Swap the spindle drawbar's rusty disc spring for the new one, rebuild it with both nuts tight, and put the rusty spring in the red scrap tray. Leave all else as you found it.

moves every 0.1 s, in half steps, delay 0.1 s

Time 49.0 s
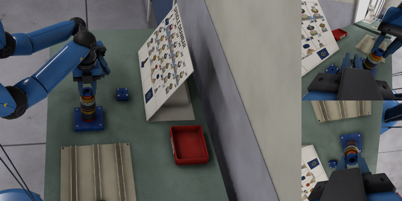C546 R459790541500600500402500482035e411740477 L474789565553534423418500443014e384753558

R500496500500396500500
R500496500500396500500
R500496500500396500500
R500496500500398500500
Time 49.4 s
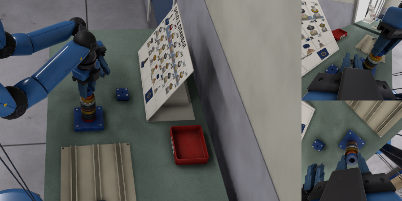C546 R459790541500600500453500412035e411740477 L474789565553534423418500443014e384753558

R499496498500396500500
R499496498500396500500
R499496498500398500500
R499496498500396500500
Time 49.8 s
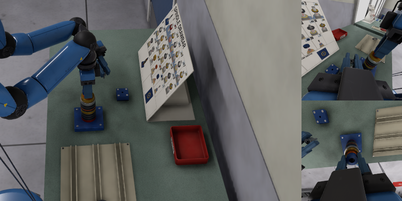C546 R459790540500600500529500404035e411740477 L474789565553534423418500443014e384753559

R499496498500396500500
R499494498500396500500
R500494500500396500500
R500494500500396500500
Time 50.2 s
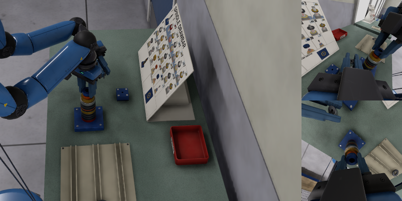C546 R459790540500600500589501454035e411740477 L474789565553534423418500443014e384753559

R500494500500396500500
R500494497500398500500
R500492497500396500500
R500492497500396500500
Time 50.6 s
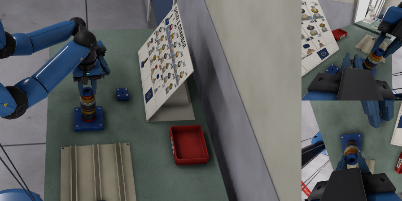C546 R459790540499600500595501531035e411740477 L474789565553534423418500443014e384753558

R500492497500398500500
R500492497500396500500
R500492497500396500500
R502492499500396500500
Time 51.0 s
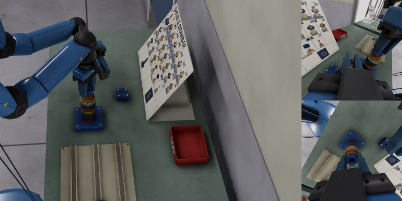C546 R460790540500600500545500589035e411740477 L474789565553534423418500443014e384753559

R502492499500396500500
R502492499500396500500
R502492499500398500500
R503492500500418500500
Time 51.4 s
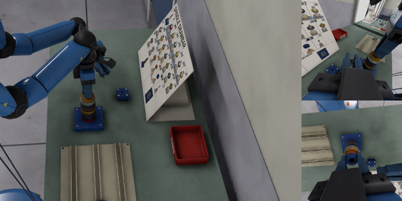C546 R460790540500600499468500595035e411740477 L474789565553534422418500443014e384753558

R503492500500444500500
R503492500500470500500
hold
hold
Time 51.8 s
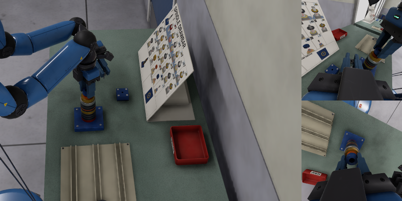C546 R460790541500600499436500577035e411740477 L474789565553534423418500443014e384753558

R501492502500500500515
R501492502500500500512
hold
hold
R499500498500502500500
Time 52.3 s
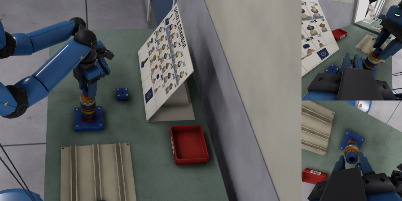C546 R460789541500600500436500577050e411739478 L474789565553534423418500443014e384753558

R497502497500512500500
R499500498500528500500
R499500498500556500500
R499500498500584500500
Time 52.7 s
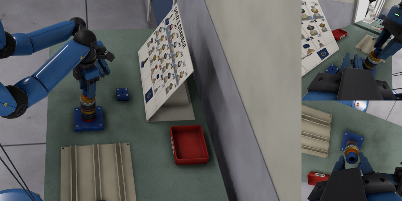C546 R460789541500600500449500586047e411739477 L474789565553534423418500443014e384753559

R499500498500598500500
R500500500500602500500
R500500500500604500500
R500500500500604500500
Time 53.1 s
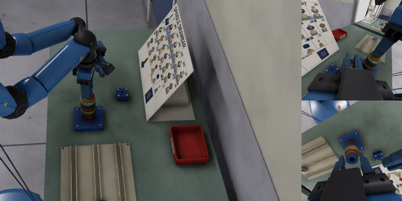C546 R460789540500600500521500598047e411740477 L474789565553534423418500443014e384753559

R499500498500604500500
R499500498500604500500
R500498500500602500500
R500500500500602500500
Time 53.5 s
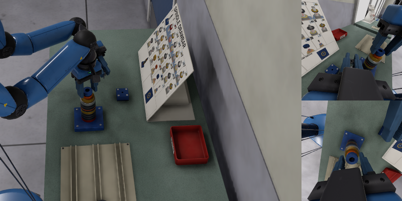C546 R460789540500600500584500554047e411740477 L474789565553534423418500443014e384753559

R500500500500604500500
R500500500500604500500
R500500500500604500500
R500500500500602500500
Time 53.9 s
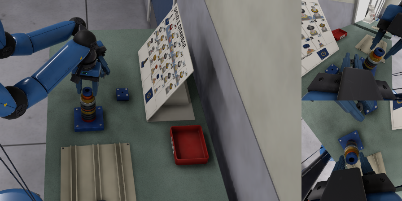C546 R459789540500600500599500487047e411740477 L474789565553534423418500443014e384753558

R500500500500602500500
R500498500500604500500
R500498500500604500500
R499500498500604500500
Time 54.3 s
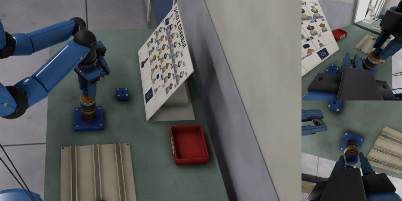C546 R459789540500600500552500415047e411740477 L474789565553534423418500443014e384753558

R499500498500604500500
R499500498500604500500
R500500500502604499500
R500500500502602499500
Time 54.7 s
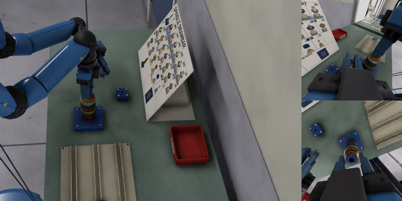C546 R459789540500600500476500403047e411740477 L474789565553534423418500443014e384753558

R497500500500602500500
R497500500500604500500
R500500500500604500500
R502500499500604500500
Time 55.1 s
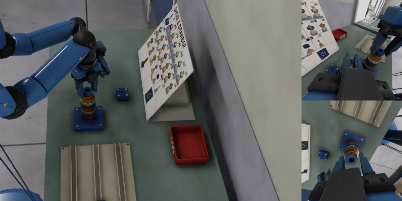C546 R459790541501600500414500449047e411740477 L474789565553534423418500443014e384753558

R500498500500604500500
R500498500500602500500
R499500498500582500500
R499500498500554500500
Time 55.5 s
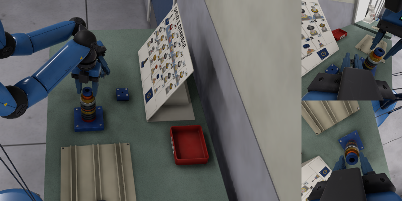C546 R460790541500600499403500523047e411740477 L474789565553534423418500443014e384753558

R500500500500528500500
R500500500500510500500
hold
R500498500500500500460
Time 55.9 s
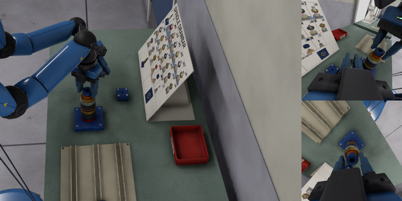C546 R460790541500600499409500541047e411740477 L474789565553534423418500443014e384753558

R500498500500500500460
R500500500500500500460
hold
R500500500502500499490
R500500500502500499490
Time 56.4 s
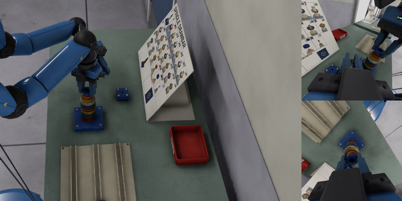C546 R460790541500600500409500541035e411740477 L474789565553534423418500443014e384753559

R500500500500500500490
R500500500500488500500
R500500500500472500500
R500500500500446500500
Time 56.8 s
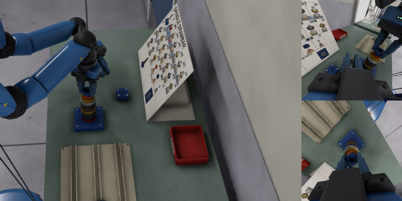C546 R460790541500600500407500538035e411740477 L474789565553534423418500443014e384753558

R500498500500416500500
R500498500500400500500
R500498500500396500500
R500498500500396500500
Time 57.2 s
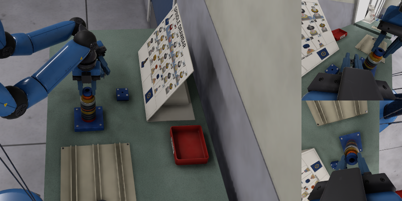C546 R459790541500600500402500482035e411740477 L474789565553534423418500443014e384753558

R500498500500398500500
R499498498500398500500
R499496498500396500500
R499496498500396500500
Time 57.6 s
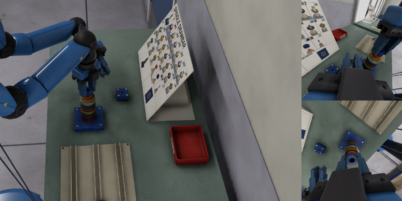C546 R459790541500600500444500417035e411740477 L474789565553534423418500443014e384753558

R499496498500396500500
R499496498500396500500
R499496498500396500500
R500496500500396500500
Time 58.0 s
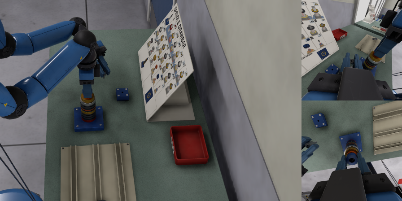C546 R459789540500600500520500402035e411740477 L474789565553534423418500443014e384753559

R499500498500398500500
R499500498500398500500
R499498498500396500500
R500498497500396500500
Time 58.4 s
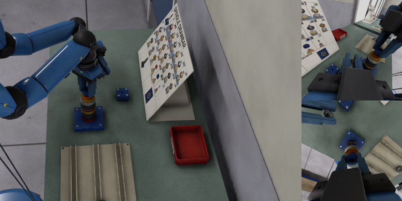C546 R459789540500600501584500445035e411740477 L474789565553534423418500443014e384753558

R500498497500396500500
R500498497499398498500
R500498497499398498500
R500498497500396500500
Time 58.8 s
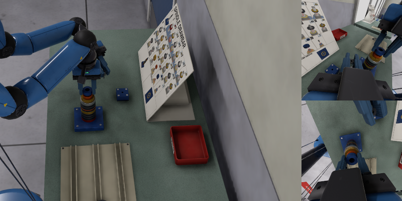C546 R459789540500600501598500521035e411740477 L474789565553534423418500443014e384753559

R500498497500396500500
R500498497499396498500
R500498497499396498500
R500498497500398500500
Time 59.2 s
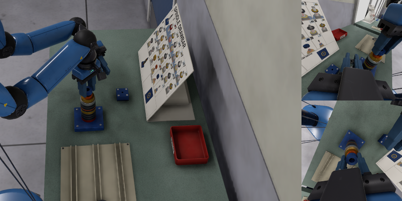C546 R460789540500600500553500585035e411740477 L474789565553534423418500443014e384753559

R500498497500398500500
R500498497500396500500
R502498499500396500500
R500500500500418500500
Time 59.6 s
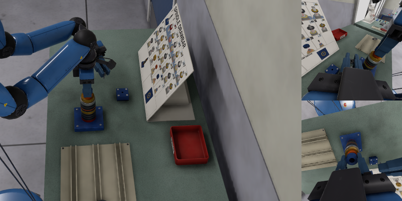C546 R460788540500600500477500597035e411740477 L474789565553534423418500443014e384753558

R500500500500446500500
R500498500500470500500
R500498500
hold
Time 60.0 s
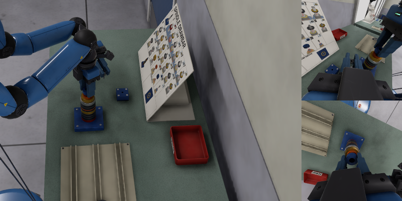C546 R460789540500600500438500578035e411739477 L474789565553534423418500443014e384753558

hold
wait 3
R497498500
hold
hold
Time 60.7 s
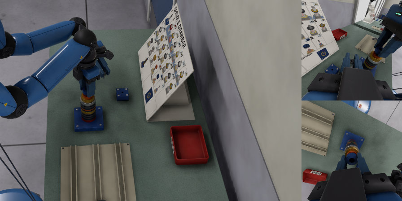C546 R460788541500600500436500577035e411740477 L474789565553534423418500443014e384753558

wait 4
R500498500
hold
R502492499500504500500
R500482497500512500500
R500478500500520500500
R498480501500522500500
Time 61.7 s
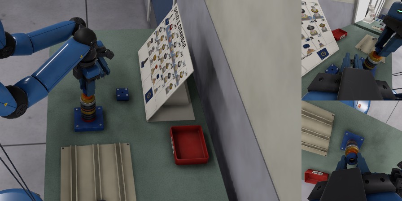C546 R460787540500600500438500579035e411739477 L474789565553534423418500443014e384753558

R500486500500520500500
R502494499500520500500
R503498495500522500500
R506500492500524500500
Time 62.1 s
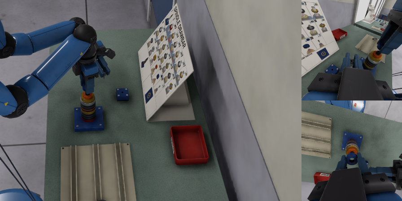C546 R460784540500600500453500588035e412739478 L474789565553534423418500443014e384753558

R511500485500526500500
R514498480500526500500
R517500477500526500500
R519502476499528498500
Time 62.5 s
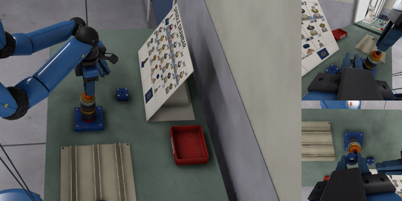C546 R462784537500600500471500596035e412740476 L474789565553534423418500443014e384753558

R522502473499530498500
R526504469500532500500
R529504466500532500500
R528502465500532500500
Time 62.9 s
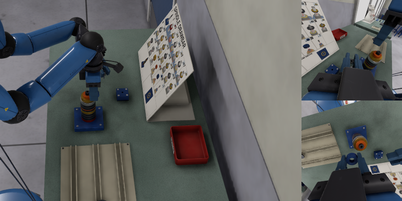C546 R467785531500600500494500600035e414741473 L474789565553534423418500443014e384753558

R526502466500534500500
R526506469500536500500
R525510470500536500500
R525514470500536500500
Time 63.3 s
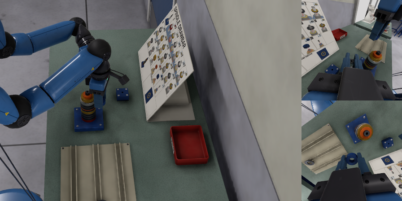C546 R473786524500600500521500598035e416741470 L474789565553534423418500443014e384753558

R525522470499536498500
R526528469499536498500
R525534468500536500500
R525538470500534500500
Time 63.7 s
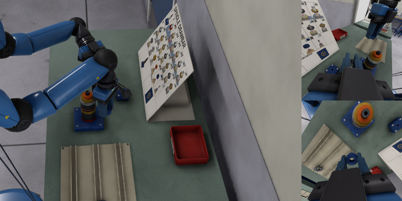C546 R479791517500600499547501588035e417742467 L474789565553534423418500443014e384753558

R523542472500534500500
R522542473502534499500
R519542473502534499500
R516540476500532500500
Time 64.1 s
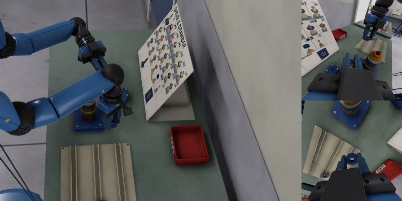C546 R484800510499600500569500573035e419742464 L474789565553534423418500443014e384753558

R514538480499530498500
R512536484499530498500
R511532488500530500500
R508528491500528500500
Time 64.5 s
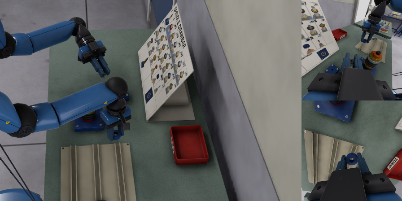C546 R487809505500600500584500554035e420742462 L474789565553534423418500443014e384753558

R506524492500528500500
R505522493502530499500
R505520496502530499500
R502520496500528500500
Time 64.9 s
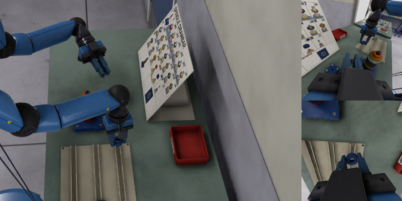C546 R489815504500600500594500534035e422741462 L474789565553534423418500443014e384753558

R500518497500522500500
R500520497500518500500
R503526497500512500500
R503532497500506500500
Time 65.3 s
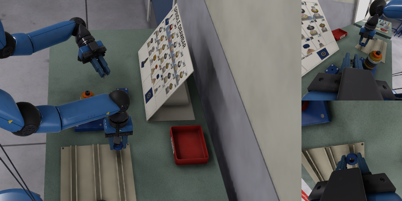C546 R489820503500600500599500516035e423740463 L474789565553534423418500443014e384753558

R500526497
hold
hold
hold
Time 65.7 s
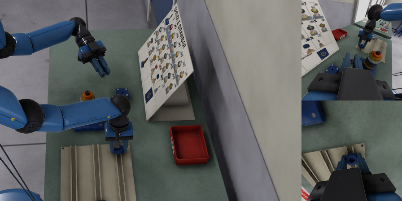C546 R489824503500600500599500513035e425739464 L474789565553534423418500443014e384753558

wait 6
R499504498500500500514
hold
hold
hold
hold
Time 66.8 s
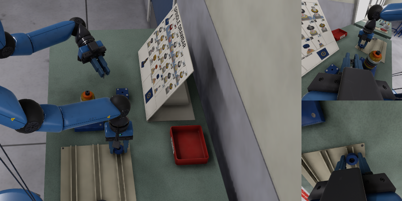C546 R489825503500600500599500513046e425739464 L474789565553534423418500443014e384753558

hold
hold
hold
R498476501
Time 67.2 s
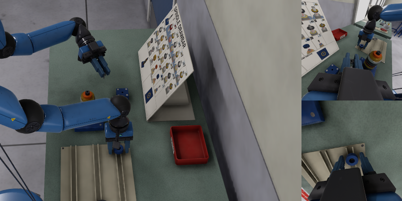C546 R489825503500600500599500513049e425739464 L474789565553534423418500443014e384753558

R498454501
R498446501
R494444505
R486438515
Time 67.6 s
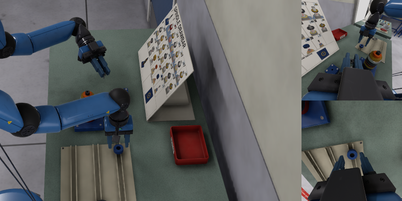C546 R489815503500600500599500513049e422741462 L474789565553534422418500443014e384753559

R479432524
R469426535
R464420544
R457424554
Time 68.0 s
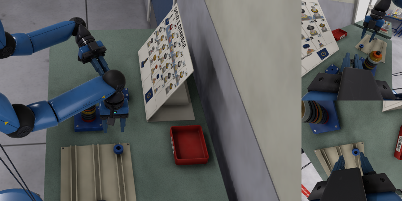C546 R484800509500600500599500513049e419743463 L474789565553534422418500443014e384753559

R452432558
R451446559
R454462559
R454478559
